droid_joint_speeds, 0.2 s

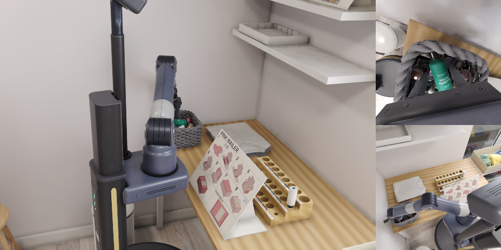R joints -62 64 54 -12 58 130, 378 527 106, 19 -1 -98, 86 48 16, 56. Torso joints 534. Base. Camera -482 -1271 1034, 42 80 -44, 89 -45 4

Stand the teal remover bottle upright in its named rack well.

[0.01, 0.05, -0.01, 0.00, -0.04, 0.00, 0.49, 0.000, 0.000, 0.000, 0.00]
